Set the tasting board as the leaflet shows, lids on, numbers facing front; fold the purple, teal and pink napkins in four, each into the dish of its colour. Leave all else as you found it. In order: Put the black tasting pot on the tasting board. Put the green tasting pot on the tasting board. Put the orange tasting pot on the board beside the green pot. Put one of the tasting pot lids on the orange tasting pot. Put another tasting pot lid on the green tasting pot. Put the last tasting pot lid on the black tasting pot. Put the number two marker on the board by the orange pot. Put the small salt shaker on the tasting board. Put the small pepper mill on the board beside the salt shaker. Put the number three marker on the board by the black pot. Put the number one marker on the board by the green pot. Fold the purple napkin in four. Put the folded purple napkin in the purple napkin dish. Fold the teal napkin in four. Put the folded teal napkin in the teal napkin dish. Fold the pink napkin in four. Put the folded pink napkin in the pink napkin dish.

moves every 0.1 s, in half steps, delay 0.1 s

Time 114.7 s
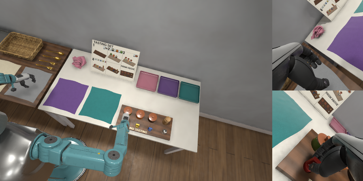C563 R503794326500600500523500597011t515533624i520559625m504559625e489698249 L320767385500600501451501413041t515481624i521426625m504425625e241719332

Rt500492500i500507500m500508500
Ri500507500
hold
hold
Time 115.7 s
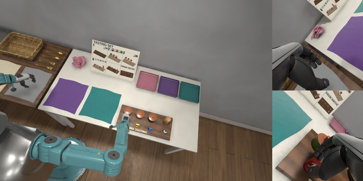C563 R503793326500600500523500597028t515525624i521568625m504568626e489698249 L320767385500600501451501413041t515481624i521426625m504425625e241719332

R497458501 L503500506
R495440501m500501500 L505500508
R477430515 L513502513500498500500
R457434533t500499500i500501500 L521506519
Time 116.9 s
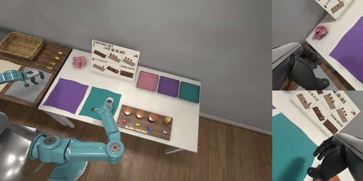C563 R470777352500600500524500597032t515523624i521570625m504570625e490706261 L332772396500600500459500409041t515481624i521426625m504425625e255725342

R416504567 L528510523501492498500
R417502569502502501500 L528510523500492500500
R415504568 L530512525500494500500
R416504567t500499500i500501500m500501500 L530512525500494500500
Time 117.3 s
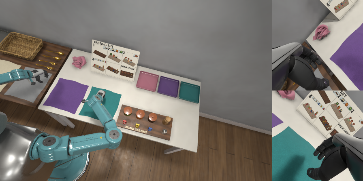C563 R452778366500600500525500597035t515522624i521572625m504572625e487716279 L338774401500600500464500407041t515481624i521426625m504425625e262727345

R416504567 L528512523502494501500
R416502567t500498500i500501500m500502500e447530590 L526512522502494501500
R415504568m500501500e441522588 L524514521501494498500
R416504567i500501500m500501500e437516583 L523514520501494498500
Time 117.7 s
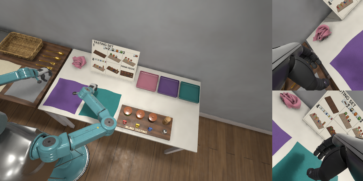C563 R434779380500600500525500597037t515521624i522573625m504573625e477724298 L344777406500600500468500405041t515481624i521426625m504425625e270729348

R419510566500502500500 L521516519500494500500
R424518562 L522520518500494500500
R438532554 L526536522
R453548544 L527554525500496500500
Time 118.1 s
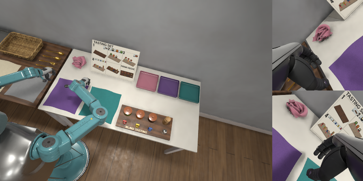C563 R418782394500600499526501596039t515520624i522574625m504574625e463728314 L349781411500600500472500404041t515481624i521426625m504425625e277730350

R471558534 L523562523e541516501
R481560524 L516558516
R489548514 L508544510
R492530509 L505528503
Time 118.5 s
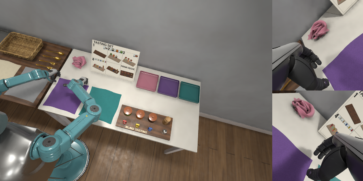C563 R411793400500600499526501596039t515520624i522574625m504574625e452733320 L353793415500600499473499404041t515481624i521426625m504425625e286734350

L503512502
R502504501
L500500500
hold
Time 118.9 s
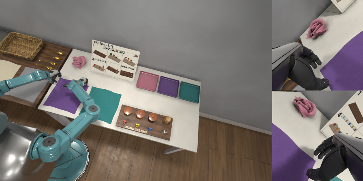C563 R411796401500600500526500596039t515520624i522574625m504574625e449735320 L353796415500600500473500404041t515481624i521426625m504425625e288736350

hold
R500508500 L500508500
R500516500 L500516500
R498526499 L501526498
R499530497 L501532498
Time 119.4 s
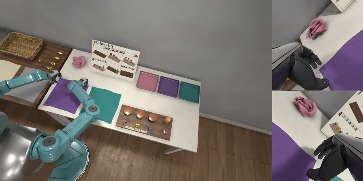C563 R411798401500600500526500596039t515520624i522574625m504574625e449736320 L353798415500600500473500404041t515481624i521426625m504425625e288736349

R499528497 L500528500
R500520500 L499520502
R500514500 L500514500
R500512500 L501512498
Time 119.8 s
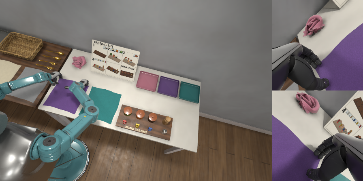C563 R411803401500600500526500596039t515520624i522574625m504574625e447738320 L353803415500600500473500404041t515481624i521426625m504425625e290738348

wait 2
Ri499501500m500501500 L500504500
hold
Lt500499500
R501504498 L498504499
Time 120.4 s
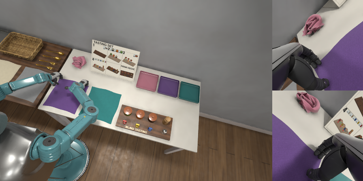C563 R411804401500600500526500596039t515520624i521574625m504574625e447738319 L353804415500600500473500404041t515481624i521426625m504425625e290739348

R500504496t501508499i500495500m500498500e503494502 L498504496t501491499i500505499m500502500
R500504493t502517497i500490498m500495499 L497504494t501482496i499511498m500505499
R500504493t502525493i500484496m500492498 L498504492t502474493i499517496m500509498
R500504493t502521494i500485496m500491498 L497502494t502478493i499515496m500509498
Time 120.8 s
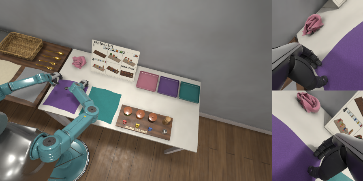C563 R410804400500600500526500596024t516530622i521568624m504571624e447738320 L353804414500600500473500404025t516470623i521433624m504428624e290739348

R498500492t501514495i500489497m500492498 L497500494t501486496i500511498m500507499
R498500492t498487505i500506503m500500502 L497500494t500498500i500504500m500504500
R499500495t498487506i500506504m500500502 L497500494t498514507i501493504m500499503
R499500495t498489506m500495503 L500500493t498511506i501496503m500504502
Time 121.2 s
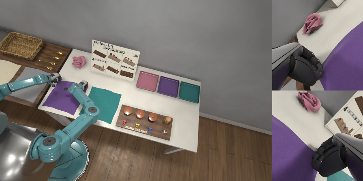C563 R410805399500600500526500596008t516540621i521560623m504564623e448738319 L353805413500600500474500404000t517456619i520444622m504437623e288740347

R498502492t500498502i500500501m500498501 L500500493t498507505i501498503m500502502
R498502492t500503501i500497501m500496501 L498502492t499498501i500502501m500504500
R498504492t500505500i500496500m500495500 L497504494t500495500i500505500m500505500
R499504495i500496500 L497504494t500494500i500506500
